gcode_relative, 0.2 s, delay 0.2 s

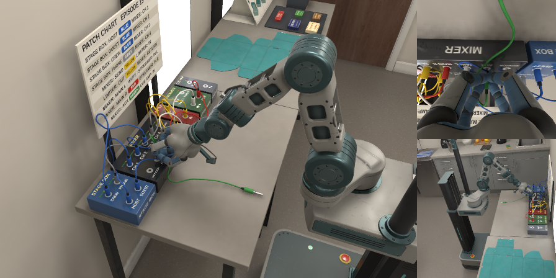R 619 136 943, 71 -2 -70, 50 72 49, 7, tips 0 -7 157, 11 0 158, 0 19 156, -18 0 156. Base. Camera 215 845 1758, 24 -69 -68, -94 -35 2

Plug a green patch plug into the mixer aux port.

G91 G1 X0.1 Y-0.2 Z-0.8 A0.0 B0.0 C0.0 S0.0
